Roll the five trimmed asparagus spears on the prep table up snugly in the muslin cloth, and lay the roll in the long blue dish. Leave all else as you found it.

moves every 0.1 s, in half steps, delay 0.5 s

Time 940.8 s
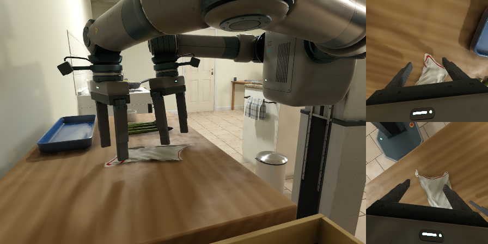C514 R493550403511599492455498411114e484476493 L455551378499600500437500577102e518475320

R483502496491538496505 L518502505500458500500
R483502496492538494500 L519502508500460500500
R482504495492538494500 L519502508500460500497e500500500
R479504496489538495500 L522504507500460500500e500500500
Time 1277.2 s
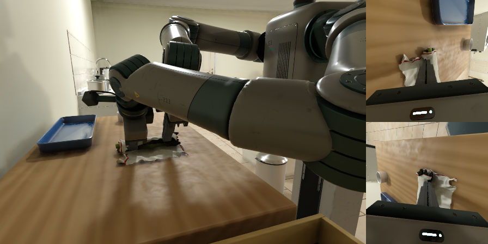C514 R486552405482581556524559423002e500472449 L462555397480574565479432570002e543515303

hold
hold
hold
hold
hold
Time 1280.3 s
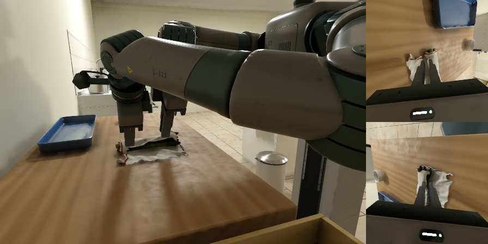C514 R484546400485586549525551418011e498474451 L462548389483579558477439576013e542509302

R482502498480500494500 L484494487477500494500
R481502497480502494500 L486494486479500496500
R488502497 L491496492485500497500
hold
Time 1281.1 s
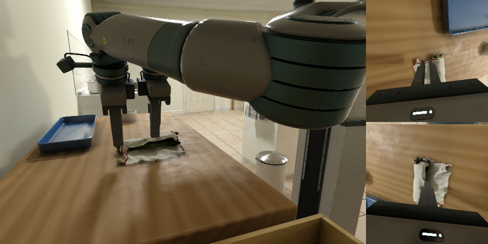C514 R478548398491596528528529408000e492473464 L456546383489592537473462588013e530501309

hold
hold
hold
L501496503
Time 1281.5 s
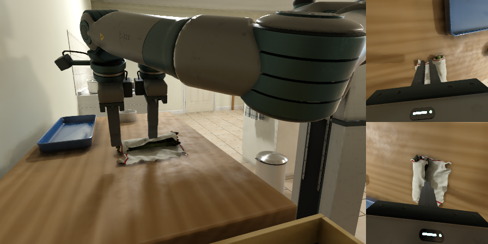C514 R477548398492597525527526407000e491473465 L455546383490594533473465590013e529500310

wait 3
L503498502
R501502503
R501508503
R499512504
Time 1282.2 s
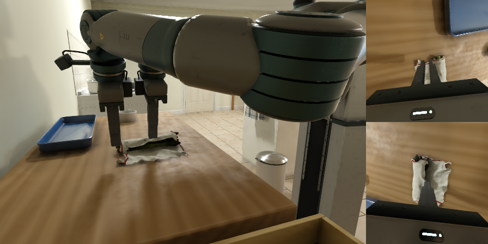C514 R477548398492597525527526407000e491473466 L455546383490594533473465590013e528500310

R499514504
R499512504
R501512506
R502512504
R502512504
R502512504
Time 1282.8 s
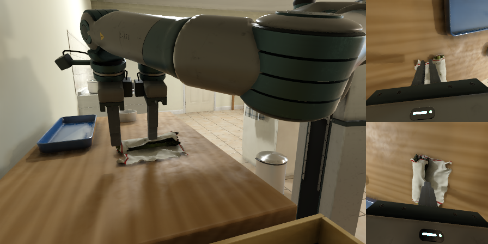C514 R476549398492597525527526407000e491474466 L455546383490594533473465590013e529500310

R502510504
R503512502
R502512501
R502512501
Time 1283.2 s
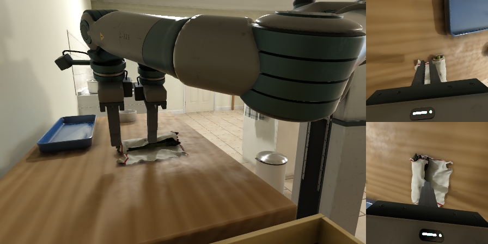C514 R476552398492597525527526407000e491475466 L455546383490594533473465590013e529500310

R501508503
hold
hold
hold
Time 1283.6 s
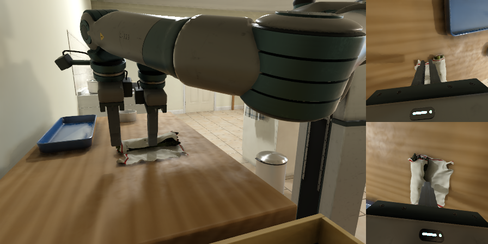C514 R476554399492597525527526407000e491477466 L455546383490594533473465590013e529500310

R504496498 L503498499497500498500
R506494492 L502498497494500498505
R509490487 L503498495492500497500
R510488485498500499514 L504498493489500498500
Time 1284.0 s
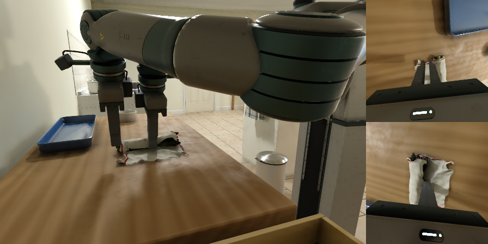C514 R476556399492597525527526407000e491478466 L455546383490594533473465590013e529500310

R516486484494500498507 L508500491488500497500
R518484483488500497500 L511502491483500496500
R527480482483500496500 L517504492482500495500
R532478481483500496506 L521504494480500494500
R537480481482500495500 L526506493480500494500
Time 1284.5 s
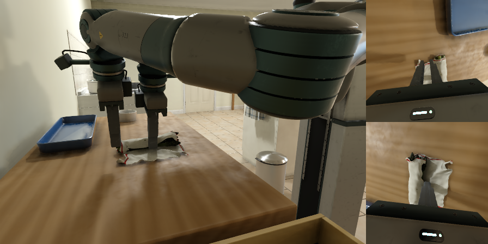C514 R476555397492597525527526407000e492478465 L455546382491595531473468591018e528499311

R537484481483500493503 L527508492482500495500
R533490483484500494500 L529508493483500496500
R531494482486498496504 L528508494483500496500
R527498484488500497500 L527510496486500496500
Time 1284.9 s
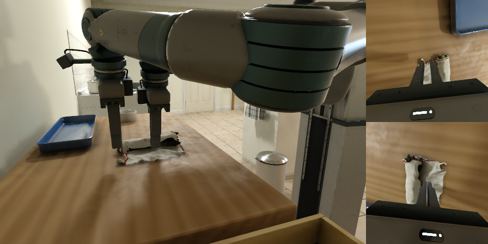C514 R479553394494598520528520406004e491477465 L457547380493597523472476593018e526497312

R527500484488500497503 L527514499486500496505
R527504484489500495500 L529516500486500496500e493496507
R526508483491500496500 L527516499486500496496
R518506488492500497500 L520510499
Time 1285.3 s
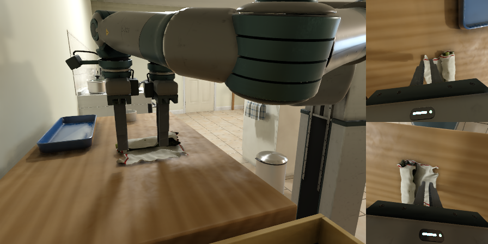C514 R485551391497599510528510405013e490477469 L461548379496599513471487595018e525496313

L512504501
hold
hold
hold
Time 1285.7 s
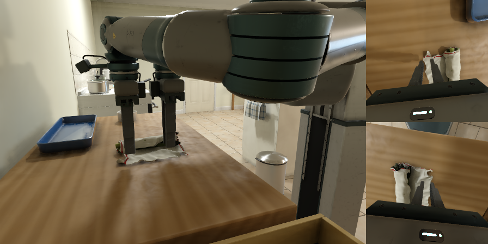C514 R489551388499600503529503404020e489478471 L465551378499600504471495596023e524496314

hold
hold
R503508502 L504504501
R503518499 L506512499
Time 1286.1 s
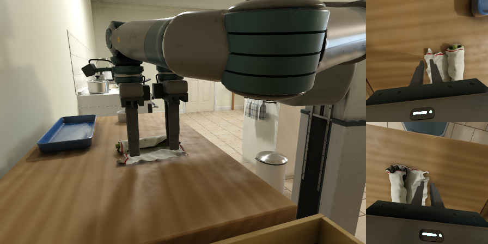C514 R491552386500600500529500404020e489480471 L467552378500600501471499596020e523495315

R502522501 L505518496
R502520501 L504520498
R502516504 L503516499
R502514504 L503512502
R502510504 L502508501
R502506501
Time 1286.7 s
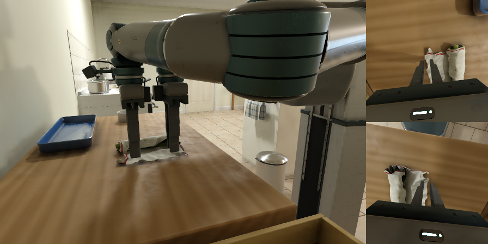C514 R491554386500600500529500404020e489481471 L468554378500600501471499596020e524496314

R502502501 L502502501
R502500501
hold
hold
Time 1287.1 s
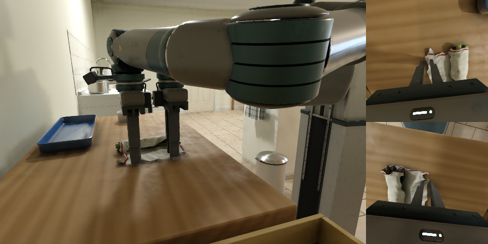C514 R491557386500600500529500404020e489483471 L468557377500600501471499596020e524497314

hold
R502504501 L502504501
R502510501 L502510501
R502512501 L502510501
R503508502 L502508504
R502506504 L502506504
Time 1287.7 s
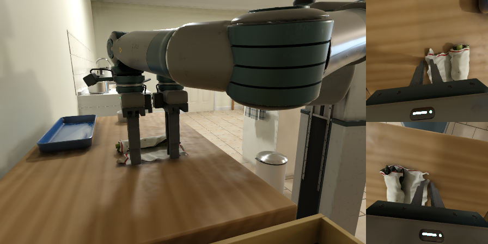C514 R491558386500600500529500404020e489483471 L468558377500600501471499596020e524498314

hold
R501504503
R501504503500500500497 L501504503498500499497
L502504504
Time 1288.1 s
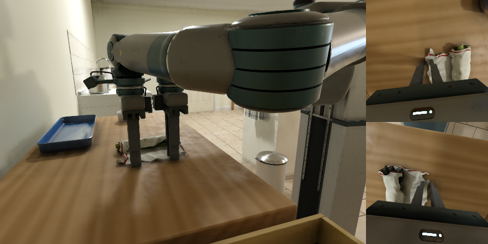C514 R491559386500600500529500404020e489484471 L468559377500600501471499596020e525499314

R501504506500500500496 L502502504498500499497
R501502506 L501502506500500500500
R501502506498500499497 L501504506500500500497
R500502507 L500504507
R500502507498500499497 L500502507500500500497
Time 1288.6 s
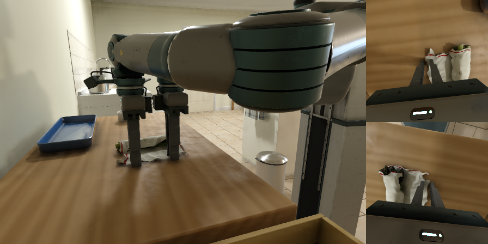C514 R491559386500600500529500404018e489484471 L468559377500600501471499596016e525499314

R500502507 L500502507
R500504507500500500497 L500502507500500500497
R500504507
R499502509 L500504507
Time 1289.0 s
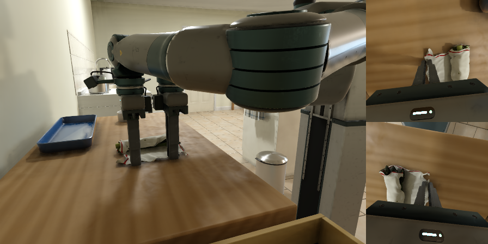C514 R491559386500600500529500404011e489484471 L468559378500600501471499596010e524499315

L501502506
hold
R499504504
L502504504
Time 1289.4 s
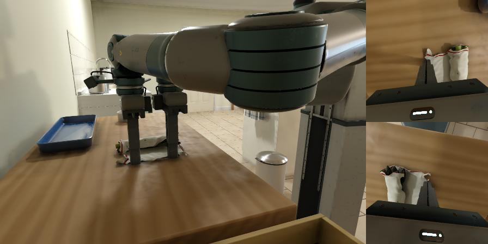C514 R491559387500600500529500404002e489484472 L468559379500600501471499596002e524499315

hold
L502502504
R499502504
hold
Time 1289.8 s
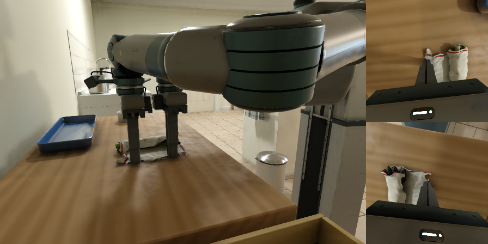C514 R491559388500600500529500404002e489484473 L467559379500600501471499596002e523499315

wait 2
R499494504 L501494503498500499500
R501484506 L501486503497500498500
R501474503497500501500 L501476503
R502468504 L501468506496500499500
R502466504496500499500 L503462507496500499500
R503466507494500498500 L502460508494500498500
R501466510492500497500 L499458512492500497500
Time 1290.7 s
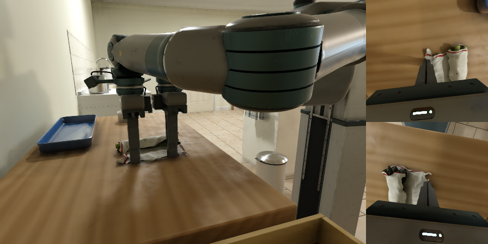C514 R491559388500600500529500404002e489484473 L467559379500600500471500596002e523499316

R497464515491500496500 L496460517491500496500e470458531
R497464519488500497500 L496458521486500496500e467444535
R494464523486500496500 L495460526485500497500e466436540
R494466527486500496500 L496460528485500497500e466434544
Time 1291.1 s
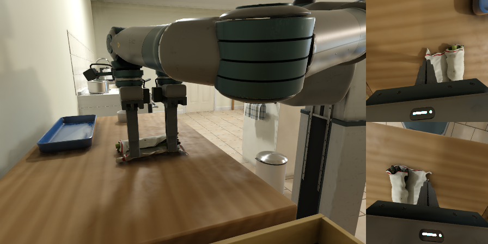C514 R491554388500600498529498404002e488482474 L467554380501600498471502596002e522496317

R494470530486500496500 L493464532486500496500
R494474530484500494500 L492470533486500496500e465438556
R492476531484500494500 L491472535486500496500e467440560
R492478533486500496500 L490474537485500497500e468444563
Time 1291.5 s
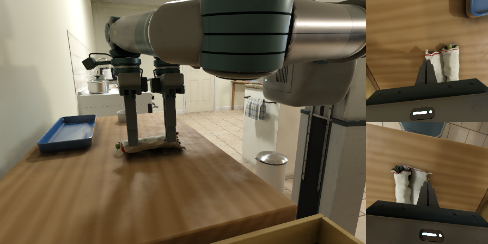C514 R490548390502600492529492405002e487480479 L466547382503600492471509595002e517490321

R492480533486500496500 L491478539485500497500e468448570
R493482532486500496500 L489480538485500497500e468456573
R495490533486500496500 L491488539486500496500e472462570
R493494532488500497500 L490492537488500497500e476472565
